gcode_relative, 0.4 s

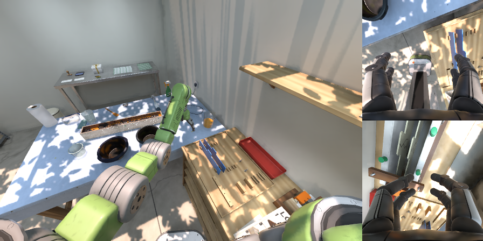R 157 -616 185, 0 0 -100, -69 73 0, 33, tips 19 -25 147, 18 25 147, -18 25 147, -18 -25 147. L 635 -38 289, 0 0 -100, 0 -100 0, 126, tips 18 74 147, 18 -74 147, -18 -74 147, -18 74 147. Base. Camera 116 -8 842, 73 -4 -68, -6 -100 0

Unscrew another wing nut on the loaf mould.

T1 G91 G1 X-73.0 Y-26.4 Z-3.3 A0.1 B0.0 C-11.9 S33.2
T2 G91 G1 X-0.2 Y0.3 Z0.0
